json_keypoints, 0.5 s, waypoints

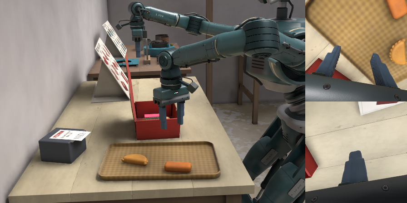R 550 -374 231, 0 0 -100, -3 -100 0, 0. L 463 233 111, 0 -1 -100, 86 51 0, 56. Base. Camera 579 1367 538, -5 -95 -30, -100 6 -4
{"right": {"points": [549.9, -374.5, 351.0, 550.6, -364.1, 231.0, 550.0, -384.1, 231.0]}, "left": {"points": [463.0, 234.2, 231.0, 496.1, 252.9, 111.0, 430.7, 213.7, 111.0]}, "base": [0.0, 0.0, 0.000]}

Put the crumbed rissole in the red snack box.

{"right": {"points": [550.1, -374.5, 350.9, 550.6, -364.1, 230.9, 550.1, -384.1, 230.9]}, "left": {"points": [489.5, 349.6, 216.8, 500.0, 386.7, 96.9, 479.3, 313.3, 96.7]}, "base": [-0.2, -0.2, 0.000]}
